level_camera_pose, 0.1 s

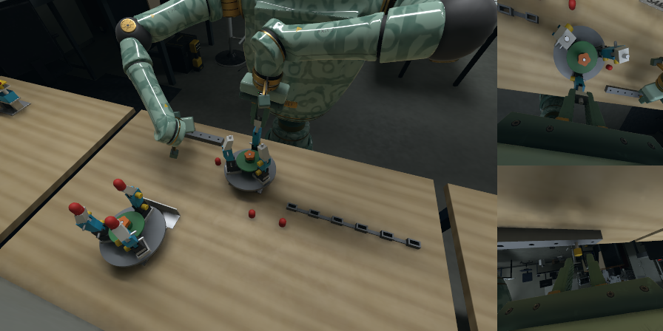R -256 556 637, -14 57 81, -98 0 -18, 25. L 20 422 490, -12 99 5, -93 -13 33, 19. Base. Camera 615, -1 79 62, 100 2 0
R436639409486557581402500482025 L505605373488599505407487533019 B500500500

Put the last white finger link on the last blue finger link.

L504606373494600503406493533000
